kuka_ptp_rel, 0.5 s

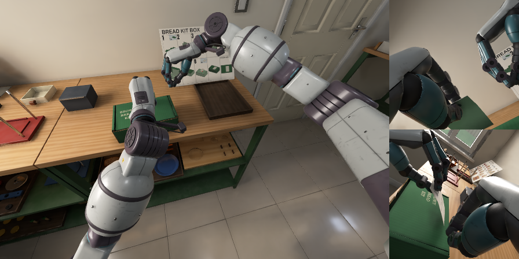R joints 102 38 -59 84 112 -68 -49, 807 -60 1005, 2 31 -95, 7 95 31, 0, tips 20 54 152, 29 65 154, 6 62 153. L joints 52 13 -34 130 -39 -67 41, 734 50 1016, 83 10 -54, -54 -6 -84, 0, tips 22 -49 152, 29 -65 153, 6 -66 153. Torso joints 375. Base. Camera 232 -18 1324, 67 -16 -73, -23 -97 0

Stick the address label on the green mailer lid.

R: PTP_REL {A1 1.82, A2 -2.77, A3 -2.72, A4 -0.61, A5 -2.12, A6 -0.94, A7 1.21}
R: SET_thumb({thumb_x -2.1, thumb_y -19.4, thumb_z 9.6})
R: SET_index({index_x 0.7, index_y 13.9, index_z 6.5})
R: SET_middle({middle_x -0.7, middle_y 8.8, middle_z 3.6})
L: PTP_REL {A1 -2.47, A2 0.83, A3 -0.60, A4 -0.16, A5 -2.14, A6 1.66, A7 2.24}
